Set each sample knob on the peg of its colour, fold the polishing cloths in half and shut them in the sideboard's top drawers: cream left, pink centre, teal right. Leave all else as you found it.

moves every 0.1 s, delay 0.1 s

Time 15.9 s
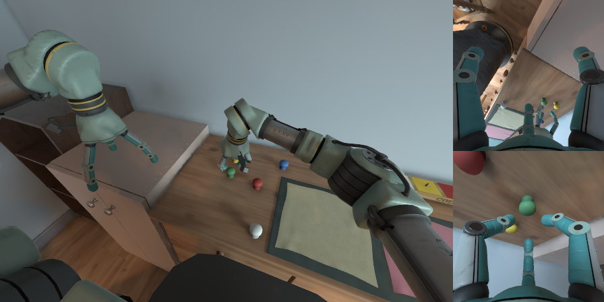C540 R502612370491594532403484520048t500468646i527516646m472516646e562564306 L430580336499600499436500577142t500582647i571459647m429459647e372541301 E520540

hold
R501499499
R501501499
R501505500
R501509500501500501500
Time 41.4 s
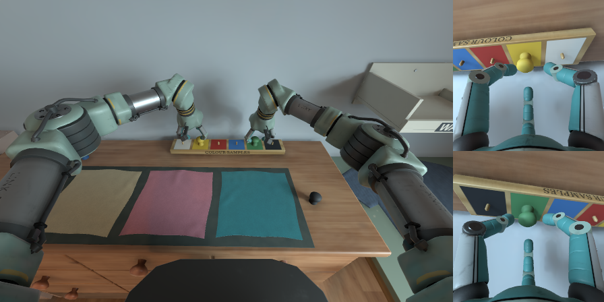C541 R529609402495592540408480533053t500466646i530517647m470517646e576562323 L465606400507593537409521464049t500536646i527484646m473484645e418551323 E500541

R510478477 L450492463499491500500
R513483475499500500500 L448495463499490499500i502499501
R516489472 L447497463499490500500
R517493471498501500500 L446498463499490500500
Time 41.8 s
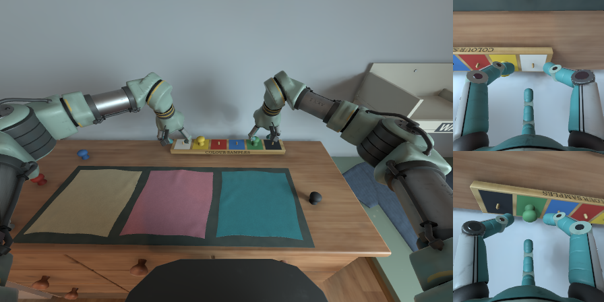C541 R532603395495592540408480533054t500465646i530517647m470517646e583558321 L449603389503593538413521455053t500535647i530483647m470483646e401547316 E500541

R518497470 L446498463499490500500e456498469
R519499470 L447498464499490500500e459498468
R519501471 L448499463499489500500e462498467
R520501471 L448500463499489500500e464499465
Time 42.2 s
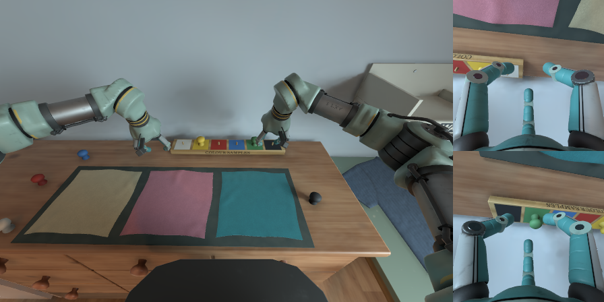C541 R538602386495592539408481534054t500465646i530517647m470517646e592558317 L431603377499593537419521446053t500535647i530483647m470483646e385547305 E500541

R520500472499500500500 L448500463499490500500
R519500472 L448499464499490500500
R519499471498501500500 L448498464499490500500
R519500470 L448498464499490500500
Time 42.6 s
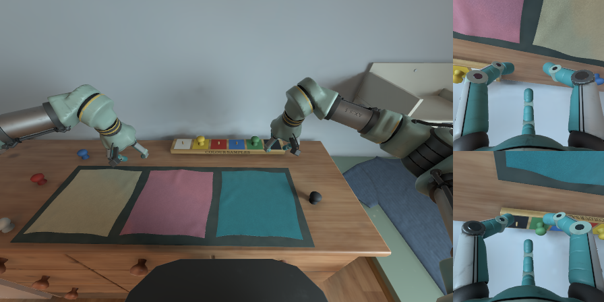C541 R544602377495592538408481535054t500465646i530517647m470517646e601558312 L414603366495593536426521437053t500535647i530483647m470483646e373546293 E500541

R519500470 L448499464499490501500
R519500471 L448499464499490501500
R519500471499500500500 L447499463499490501500
R520501471 L447499463499490500500
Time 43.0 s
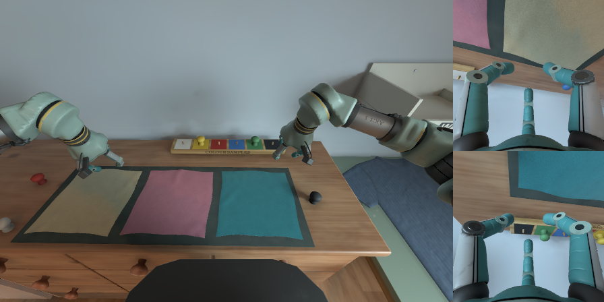C541 R550602368496593537408482536054t500465646i530517647m470517646e609558307 L397603355491593535433520428053t500535647i530483647m470483646e363548279 E500541

R519501471499501500500 L447499463499490500500
R519501471499501500500 L447500464499489500500
R519502471 L447500464499489500500
R520503471 L447501464499490500500
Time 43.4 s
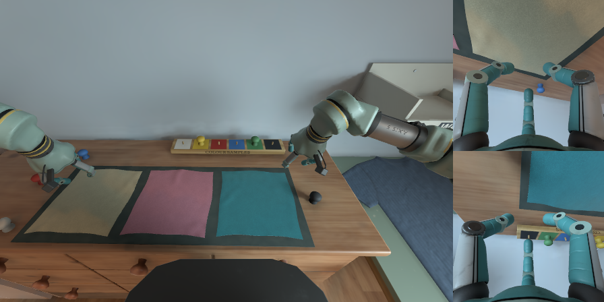C541 R556603359496593536409482536054t500465646i530517647m470517646e616559300 L379603343487594532442519421053t500535647i530483647m470483646e356551263 E500541

R519505471498500500500 L447503464499491501500
R519506472 L447505465499491501500
R519507472 L448508465499492501500
R519508473 L448510465500492500500
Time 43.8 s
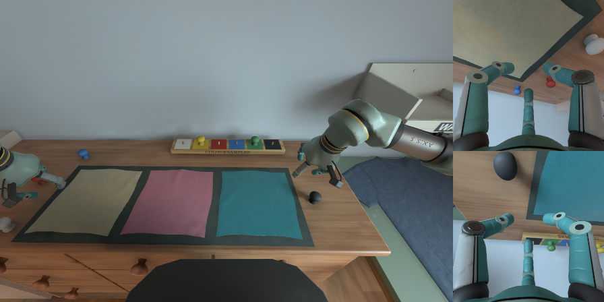C541 R562605350496594535409482537054t500465646i530517647m470517646e623560293 L362605332484594530450519415053t500535647i530483647m470483646e353554248 E500541

R518509473499501500500 L449510464500492500500
R517510473e515501477 L449510464500492500500
R516509475 L453509466499493501500e501508471
R515509477 L458508470499494501500e502507476
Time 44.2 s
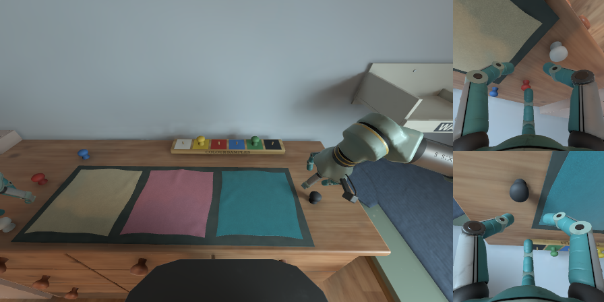C541 R567608342496594534409483538054t500465646i530517647m470517646e629561285 L345609321481594528458518411053t500535647i530483647m470483646e352556235 E500541

R512507483 L468506477e501506483
R509504488 L478503484500497500500e501503490
R505502493 L489502491500498500500e501503495
Le500501499
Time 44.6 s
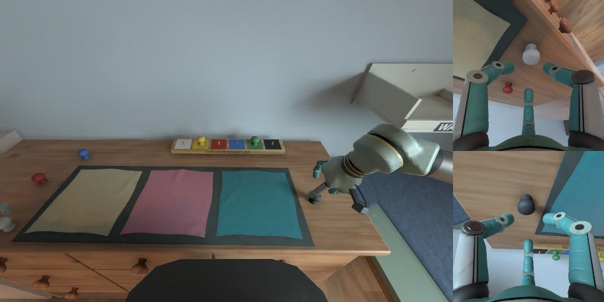C541 R571610337496594534409483538054t500465646i530517647m470517646e633561279 L334611314480594527462518409053t500535647i530483647m470483646e353558229 E500541

L499498498
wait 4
R501499499
hold
R502500499 L502498499
hold
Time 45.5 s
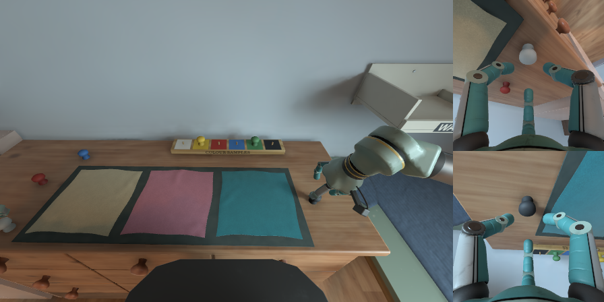C541 R571611336496594534409483538054t500465646i530517647m470517646e633561278 L334611314480594527463518409053t500535647i530483647m470483646e353559228 E500541

hold
R501499499
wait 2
R500501499 L500501499
R501503499 L500503500
R501509500 L500508500
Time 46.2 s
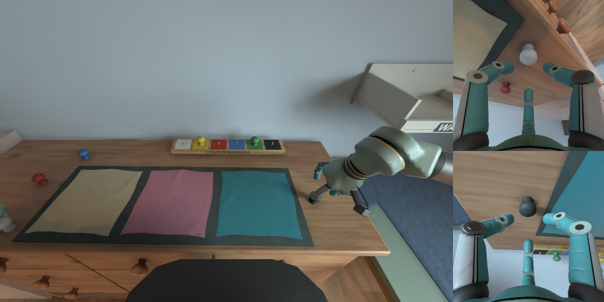C541 R572611336496594534409483538054t500465646i530517647m470517646e633561278 L334612314480594527463518409053t500535647i530483647m470483646e353559228 E500541

R501514500 L501513501
R501519500 L501518500
R501521500 L501522500
R501521500 L500522500
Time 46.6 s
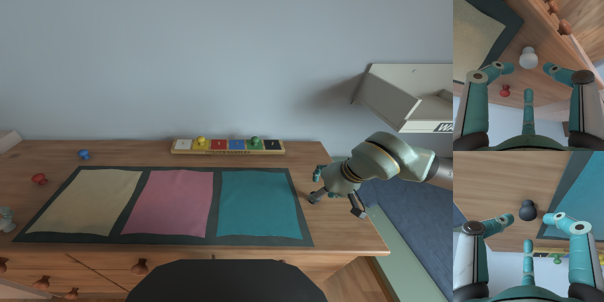C541 R572615337496594534409483538054t500465646i530517647m470517646e633563278 L334616314480594527463518409053t500535647i530483647m470483646e353559228 E500541

R500520500 L500520500
R500515499 L500514499
R501511499 L500510499
R501505499
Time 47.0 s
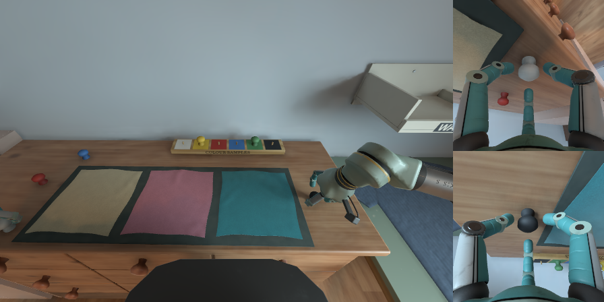C541 R571622337497594534409483538054t500465646i530517647m470517646e633567278 L334623314480594526463518409053t500535647i530483647m470483646e353559229 E500541

hold
hold
hold
Rt500501500i498499500m502499500 Lt500498499i498501499m501500500
Rt500507499i491495498m509495498 Lt500493498i491505497m508504498
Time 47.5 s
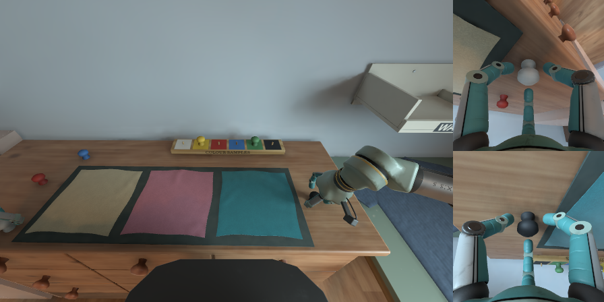C541 R572624337496594534409483538054t500465646i530517647m470517646e633567278 L333624314480594527463518409053t500535647i530483647m470483646e353559229 E500541

Rt500502500i498499500m502499500 Lt500498500i498501500m502501500
Rt500508498i491495497m509495497 Lt500493499i492505498m508505498
Rt500499501i502501501m498501501 Lt500502501i502499501m498499501
Lt500501501m498499501
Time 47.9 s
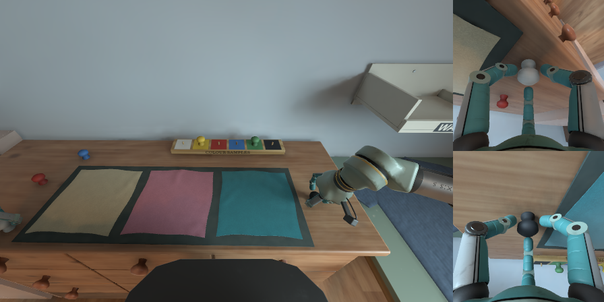C541 R572624337496594534409483538039t500472645i523514645m477513645e633567278 L333624314480594527463518409040t500529646i523487645m476486645e353559229 E500541

Rt500499501i501500501m499501501 Lt500500501i501500501m499499501
Rt500507498i492495498m508495498 Lt500493498i492504498m508504498
Rt500503499i497498499m503498499 Lt500497499i498501500m502501500
Rt500509497i490495496m510494496 Lt500492498i491505497m509505497
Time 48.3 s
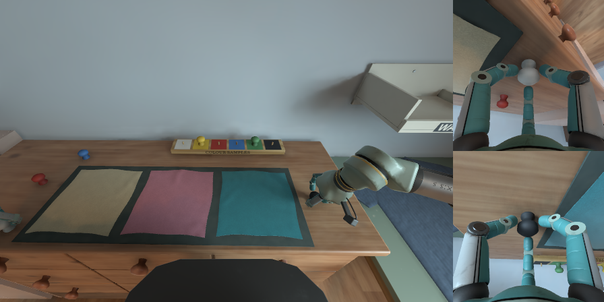C541 R572624337496594534409483538035t500473646i522512645m478512645e633567278 L333624314480594527463518409036t500527646i522487645m477487645e353559229 E500541

Rt500500501i499500500m501500500 Lt500488496i486508494m514508494
Rt500506499i492496498m508496498 Lt500485495i483510492m517510492
Rt500511496i486492494m514492494 Lt500490496i487508494m512507495
Rt500513494i484490492m517491492 Lt500493497i492506496m508504497
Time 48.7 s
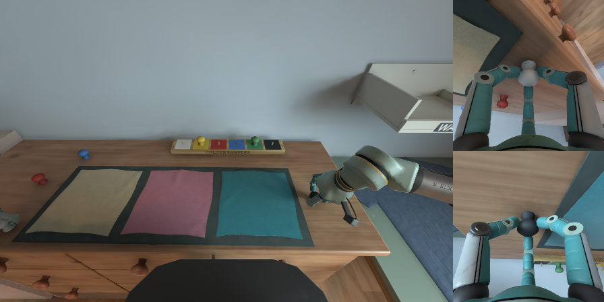C541 R572624337496594534409483538031t500475646i520511645m480511645e633567278 L333624314480594527463518409030t500524645i519488645m481489644e353559229 E500541

Ri484490492m516491492 Li491506496m508505497
Lm509505496
Lt500492497
hold
hold
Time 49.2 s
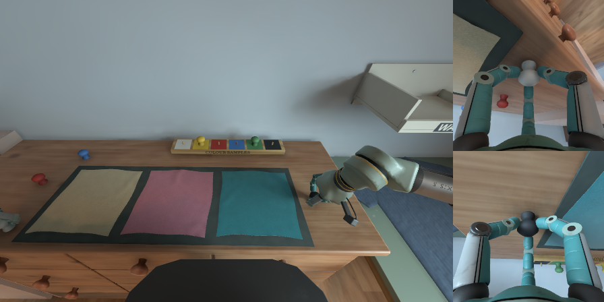C541 R572624337496594534409483538029t500476645i519511645m481511645e633567278 L333624314480594527463518409031t500524645i519488645m480489645e353559229 E500541

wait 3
R501497500 L502494499
R500494500 L503488500
R500487502 L505475502
R499481503 L508464505500501501500
R499474505 L516457511500503501500i491507496
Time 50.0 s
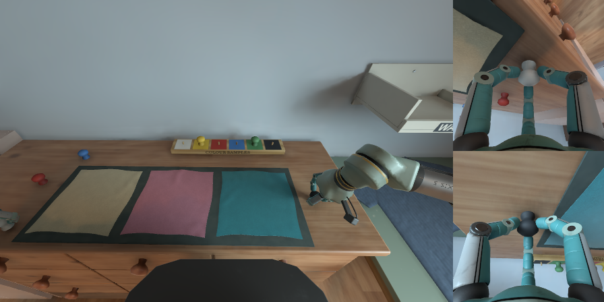C541 R571622337497594534409483538029t500476645i519511645m481511645e633567278 L334621315480594527463518409031t500524645i519488645m480489645e353559229 E500541

R498470506 L526457517500505501500
R497469509 L537467525500507500500
R496471512 L545478530501508500500
R494474518 L549488534501509500500
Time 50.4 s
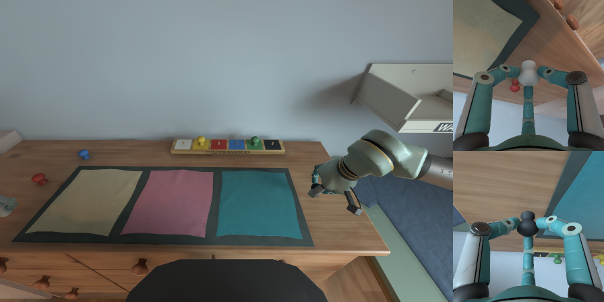C541 R571614339496594534409483538029t500476645i519511645m481511645e632563280 L341609320480594528459518411031t500524645i520488645m480488645e352557233 E500541

R492479522501501500500 L551493534501509501500
R491484525e485492523 L551495534501509501500
R490489527502501500500e484494523 L552496534501509500500
R490493528502501500500e486496521 L552497534501510500500
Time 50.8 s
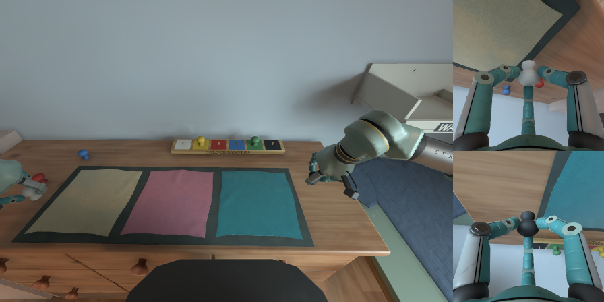C541 R568607346497594534409483538029t500476645i519511645m481511645e628561286 L356606331482594530450518415030t500524645i520488645m480488645e353555244 E500541

R490495529 L552498534501510500500e510492546
R490496529502501500500 L552498535501510500500e511492547
R489495529 L551496536501509500500e514489549
R489496529502501500500 L551497535501509500500e516489548
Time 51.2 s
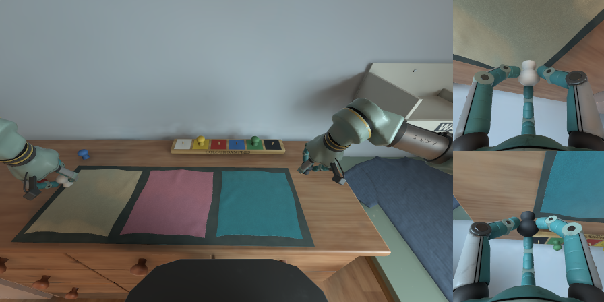C541 R565605356497593536410482539029t500476645i519511645m481511645e623559293 L373605342485593533441518421030t500524645i520488645m480488645e355552258 E500541

R488497529502501500500 L551497535501509501500e518492548
R488497529 L551497534502510501500e521493548
R488497529502501500500 L552497535502510501500
R489497529502501501500 L552497535501509500500
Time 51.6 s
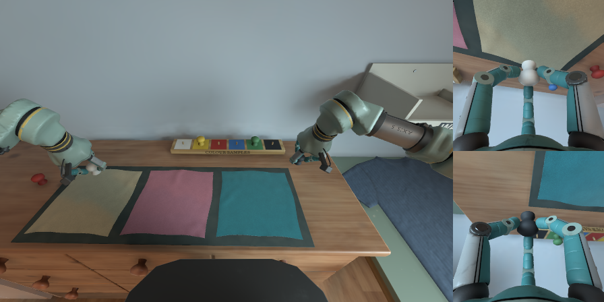C541 R561604365497593537410482539029t500476645i519511645m481511645e618559299 L389605354488593535433519428030t500524645i520489645m480488645e360549273 E500541

R489497530 L553497535501509500500
R489496530502501500500 L552497535501509500500
R488496529502501500500 L552497535502510500500
R488497529502501500500 L551497534502510500500
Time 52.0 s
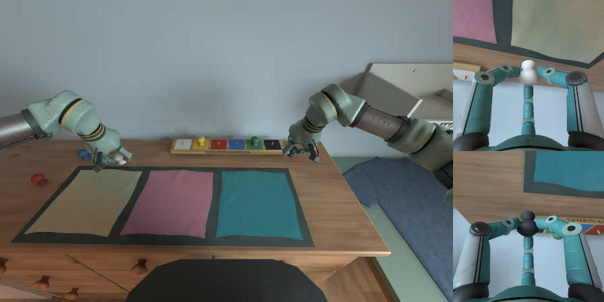C541 R557604375497592539410481540029t500476645i519511645m481511645e611559305 L406605366492593537426519435030t500524645i520489645m480488645e369547288 E500541

R489498529502501500500 L551497534501510501500
R489499530502501500500 L551496534501509501500
R490501530 L552496534501509501500e543497539
R491504530i485489492 L552497534502509500500e544497536
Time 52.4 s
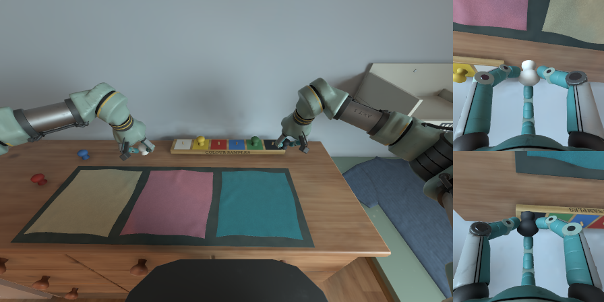C541 R553603385498592540411480541029t500476645i519511645m481511645e604559310 L423604378495592539419519444030t500524645i520489645m480488645e380547301 E500541

R493507529 L551499535502510500500e546501535
R494509528501500500500 L547503538502509500500
R496511527 L542507540501507500500
R496512525 L532514540501505500500
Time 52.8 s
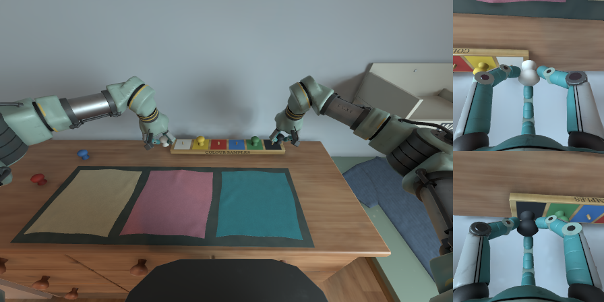C541 R551606395498591541411480541029t500476645i519510645m481511645e596560315 L439604389499592540414519453030t500524645i520489645m480488645e394547312 E500541

R497511521 L524517538t500490496i489508494m511506495
R498508516 L515515530501502500500t500488495i487509493m513507494
R498504511 L509511520t500487494i485510492m514508493
R499502505501500500500 L504505510
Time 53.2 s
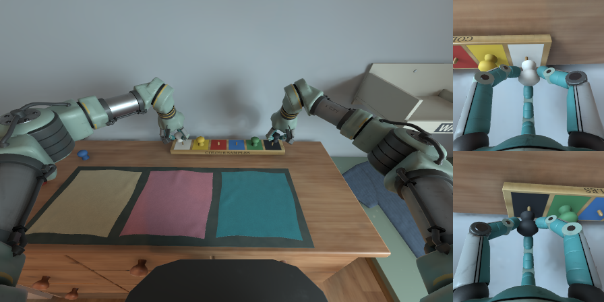C541 R550610403498591541411480541029t500476645i519510645m481511645e589562318 L448610402501592540412519457030t500524645i520489645m481489645e408551319 E500541

L502502503t500492497i491507496m508505497
hold
hold
Lm508505496
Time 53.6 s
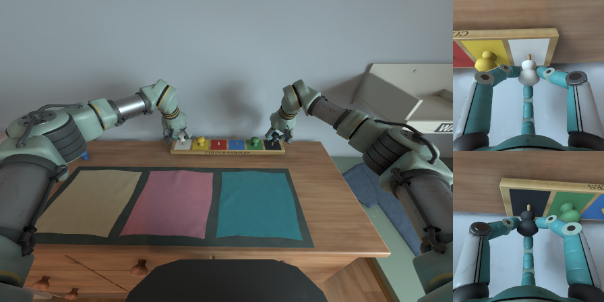C541 R549611405498591541411479541029t500476645i519510645m481511645e588563319 L449611405501591541412520457030t500524645i520489645m481488645e411553321 E500541

hold
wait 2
R499498498 L499498498
Ri485490492m515490492
hold
